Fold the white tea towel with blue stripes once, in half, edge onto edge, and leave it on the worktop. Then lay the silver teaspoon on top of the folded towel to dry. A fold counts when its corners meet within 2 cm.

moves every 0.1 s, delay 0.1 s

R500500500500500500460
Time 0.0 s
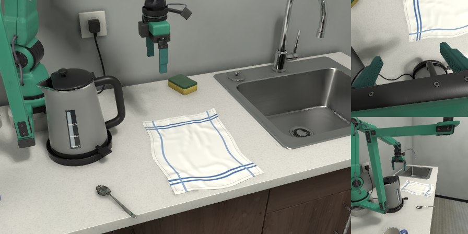C533 R486617497500600500534500406110

R501501497500505500460
R502503492500513500460
R503505484500524500460
R504508478500535500468
R504509473500542500500
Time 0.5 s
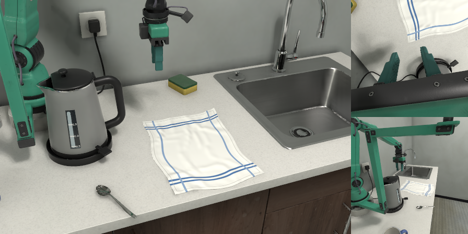C533 R487618493500600500512500401030

R505510471500546500500
R505510470500547500500
R506510470500547500500
R506510470500547500500
R505510470500547500500
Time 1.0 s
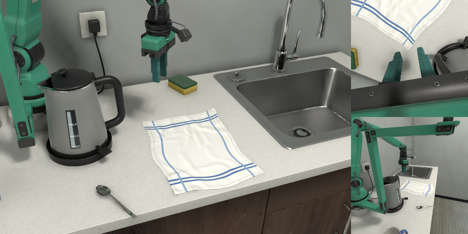C533 R489622482500600500453500412030

R505510469500547500500
R505510469500547500500
R506510470500547499500
R506510470500547500500
R505510470500547500500
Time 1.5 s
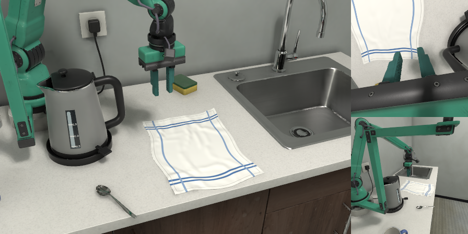C533 R492627468500600500406500467030

R505510470500547500500
R505510470500547500500
R505510470500548499500
R506510470500548500500
R506510470500547499500
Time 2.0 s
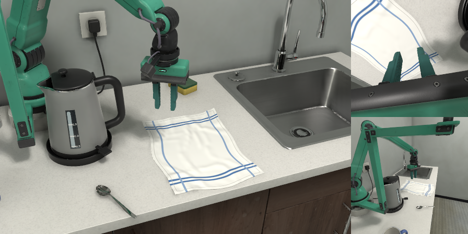C533 R494631455500600500406500535030

R506511470500547500500
R505510470500547500500
R505511469500547500500
R505511469500547500500
R506513469499547499500
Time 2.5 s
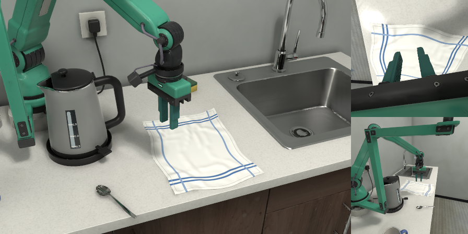C533 R496635444499600500443499582030

R506515468500548499500
R506518467500548500500
R506520465500547500500
R506527464500545500500
R507534462500542499500
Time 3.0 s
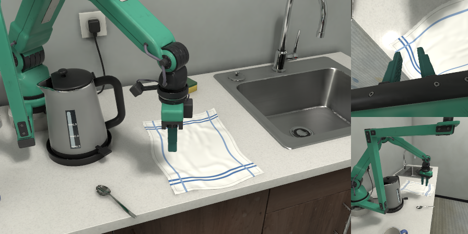C533 R499643428499600500515500599030

R506538466500533500500
R505535473500521500500
R503526484
R502514492499503499500
hold
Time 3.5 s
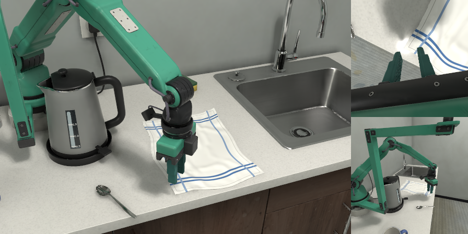C533 R500656418500600500544500590030

hold
R500500500500500500500
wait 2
R499509499
R499517498
R499524498
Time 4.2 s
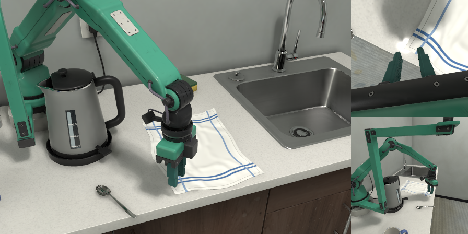C533 R500657418500600500544500590030

R500524498
R500521499
R500515499
R500509500
hold
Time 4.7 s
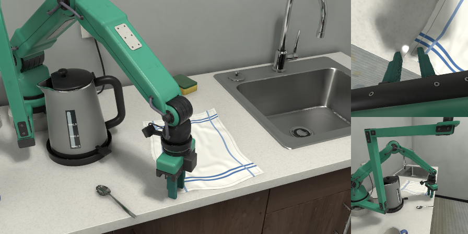C533 R500666417500600500544500590030

hold
R500503500500500500470
hold
hold
hold
hold
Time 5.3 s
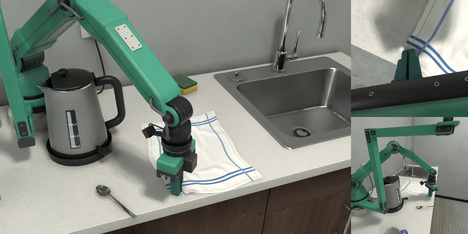C533 R500666417500600500544500590002

R499503501
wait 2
R498492503500496500500
R496479507500490500500
R495462513500483500500
R493451519500478500500
R489448527500475501500
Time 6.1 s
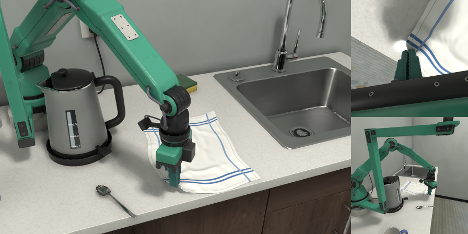C533 R499656421500600500530500595002

R487449533500474501500
R485454541501473502500
R484459547502473503500
R482466553505473507500
R481474558508472511500
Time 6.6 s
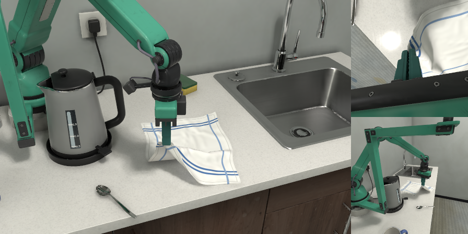C533 R493637438498600501492498600002

R479485561512471516500
R478495562514471519500
R476507561514471520500
R475516558513472518500
R475527552512472513500
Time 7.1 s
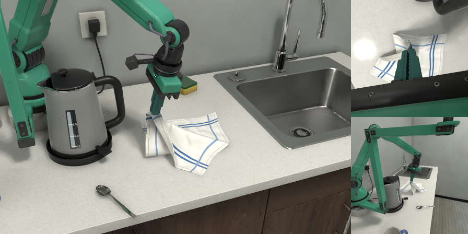C533 R485634461474596512458478588002

R475535546510473508500
R477543539509474503500
R479547534508474500500
R483546526508476498500
R487542519507479497500
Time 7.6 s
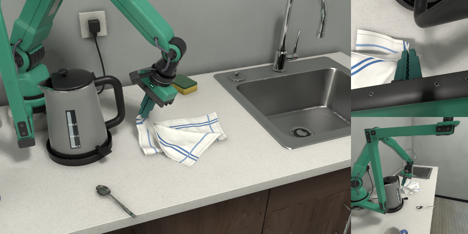C533 R475652480461591510429462559002

R494532511504484494500
R500523507501490491500
R505514504499494488500
R507510503498497487500
R505505502498499491500
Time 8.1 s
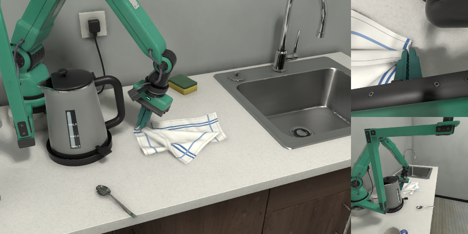C533 R474662484469595507417469546002

hold
hold
hold
R500500500500500499528
hold
hold
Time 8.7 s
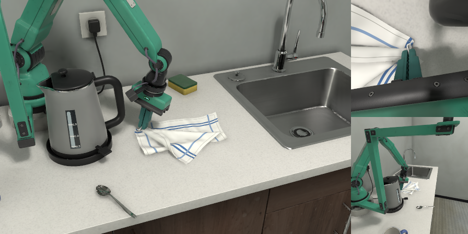C533 R475663484475597505415475547008

hold
hold
hold
R501498500
R504489500
R510477498500499500500
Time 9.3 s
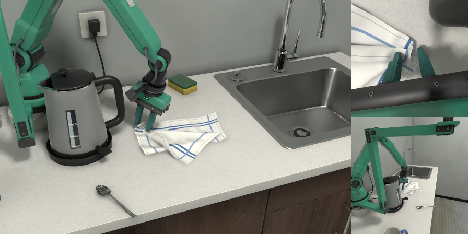C533 R475663484475597505415476547030

R521466492502492498500
R531461483504484495500
R538466473506473492500
R539477466507464491500
R534488465507458490500
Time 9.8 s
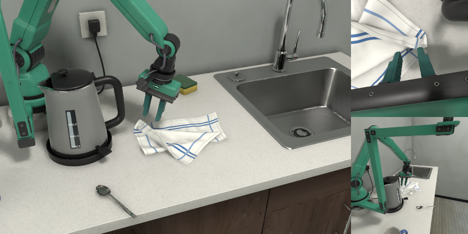C533 R484650480479598505408478532030

R528495468506455491500
R522499472505454491500
R519501475505453492500
R516502477504453493500
R514503478503453494500
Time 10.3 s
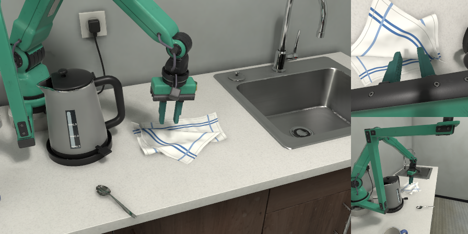C533 R496647465489599504407491463030

R513504478502453494500
R512504479502453494500
R512505478501453495500
R512507478500453495500
R512510476500454495500
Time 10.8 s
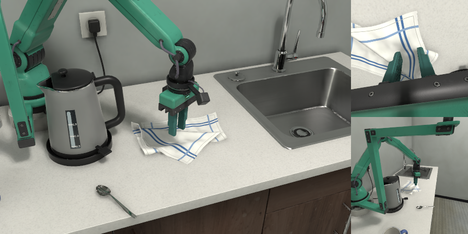C533 R501649457495600502445499416030

R513513476499456496500
R512516478499463497500
R510517481499472498500
R506513487500484499500
R503507494500492500500
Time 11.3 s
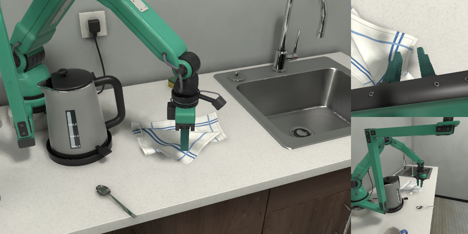C533 R507655447500600500503500400030

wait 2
R500500500
hold
R500505500500499500500
R501513499500497500500
R501520499500496500500
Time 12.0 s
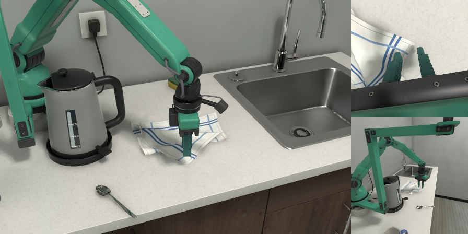C533 R507657446500600500508500400030

R502524499500496500500
R501522499
R501518499
R500512499
hold
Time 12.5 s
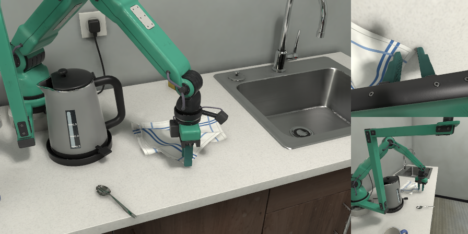C533 R508665446500600500512500401030

hold
hold
R500503500500500500470
hold
hold
hold
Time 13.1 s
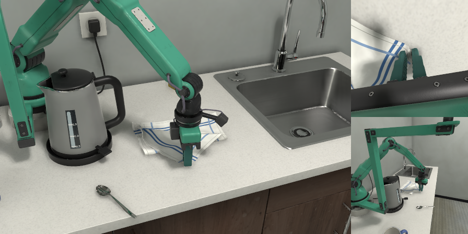C533 R508666446500600500512500401003

hold
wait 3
R500492503500502500500
R501480507500505500500
R505465515500508500500
R508455522500510500500
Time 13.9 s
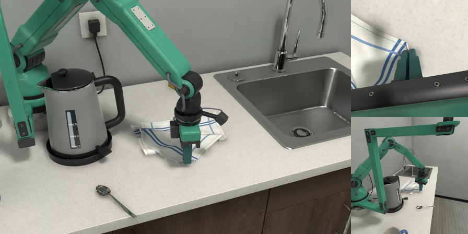C533 R508662447500600500509500400003

R511452531500511500500
R513454537500512500500
R516460544500512500500
R518467549500512500500
R519477554500512500500
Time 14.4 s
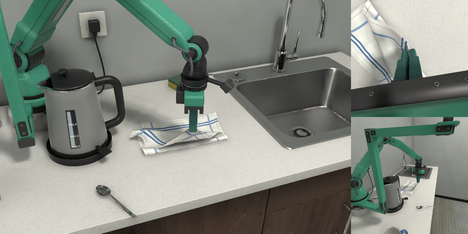C533 R512645459500600500495500400003

R520486557500513500500
R520497558500513500500
R521506557500513500500
R520517555500512500500
R519526552500512500500
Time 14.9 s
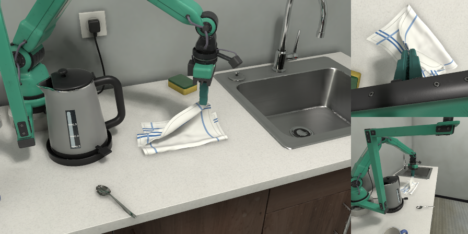C533 R521640482500600500476500403003

R517536547500512500500
R515542541500513500500
R511543531500512500500
R508540522500510500500
R505532514500507499500
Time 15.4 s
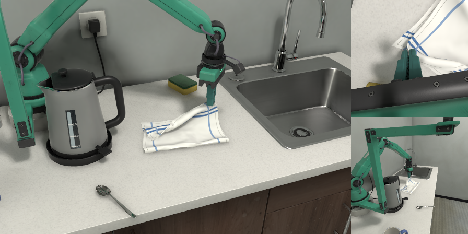C533 R528656502499600500458500409003

R504524509500505499500
R502514504
R500507502500502500500
hold
hold
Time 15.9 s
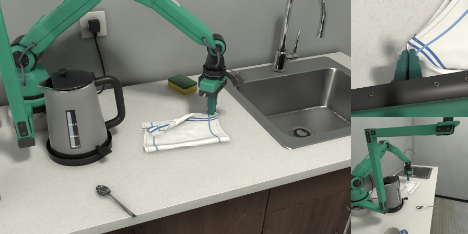C533 R529664505500600500453500412003

R500500500
hold
R500500500500500500528
hold
hold
hold
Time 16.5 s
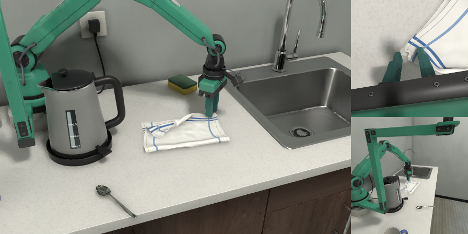C533 R529664505500600500453500412031

R500494500
R500483500500501500500
R497470498500508500500
R490461493500519500500
R482463487500531500500
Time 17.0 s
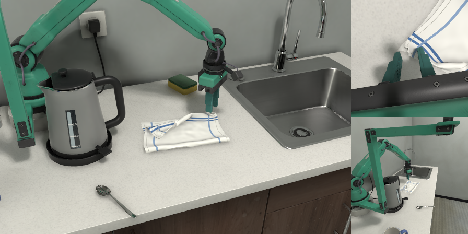C533 R528658505500600500449500414031

R476472482500540500500
R473483480500544500500
R473490480500546500500
R473494480500546501500
R473496480500546501500
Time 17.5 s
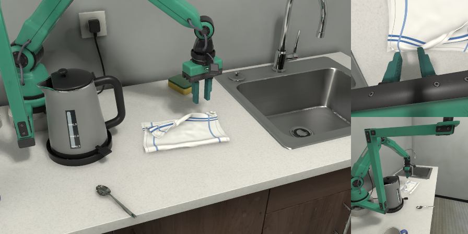C533 R519648498501600500410501456031

R474498481500546501500
R474499481500546500500
R475501482500546500500
R475502482500546500500
R476503482500546500500
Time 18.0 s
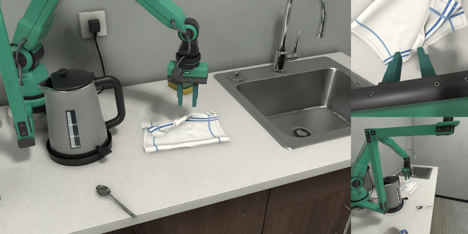C533 R508647490500600500402500521031

R476503482500546500500
R476504482500546500500
R475504482500546500500
R474507482500545500500
R473511481500544500500
